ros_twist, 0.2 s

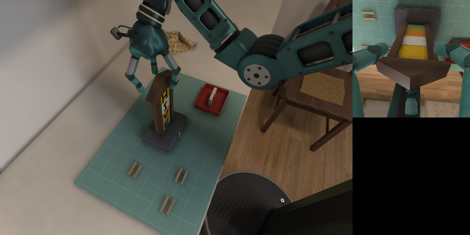R 519 145 270, -12 4 -99, -19 -98 -2, 76, tips 0 -47 153, 40 23 152, -40 23 152. Camera 216 394 664, 37 -41 -83, -74 -67 1

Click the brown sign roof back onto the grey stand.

twist: {linear: {x: 0.000, y: 0.000, z: 0.000}, angular: {x: 0.00, y: 0.00, z: 0.00}}
gripper: {position: 0.081}
thumb: {thumb_x: 0.000, thumb_y: 0.010, thumb_z: 0.001}
index: {index_x: -0.009, index_y: -0.005, index_z: 0.001}
middle: {middle_x: 0.006, middle_y: -0.005, middle_z: 0.004}
